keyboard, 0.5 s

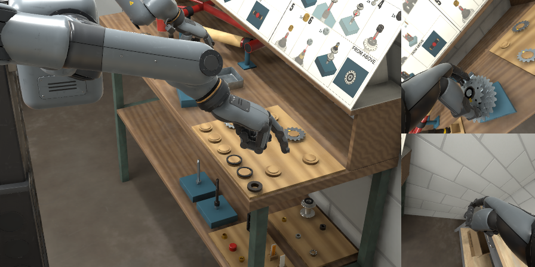R 98 731 1027, 9 100 -1, 99 -9 -12, 0, tips 35 77 95, 30 110 121, 6 40 65, -13 38 60. L -17 947 1839, -3 99 10, -94 0 -33, 69, tips 16 -2 124, 27 -88 125, 6 -88 125, -13 -43 58. Base. Camera 1094, 0 56 83, 100 0 0

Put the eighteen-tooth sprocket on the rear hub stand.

L> z2 thumb 1 7 0 index 0 -4 0 middle 0 -4 0
